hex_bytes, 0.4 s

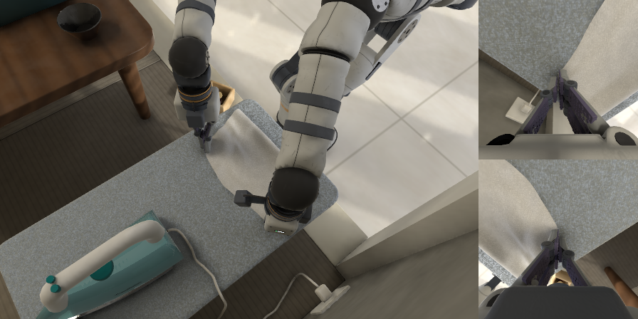R -54 665 379, 7 98 -16, -100 8 5, 0. L 98 667 189, 1 100 5, 19 -5 98, 2. Camera 879, 3 89 45, 100 -4 0

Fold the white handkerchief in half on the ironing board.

8057C571B7FE7D8805FAC800800800800800800F76
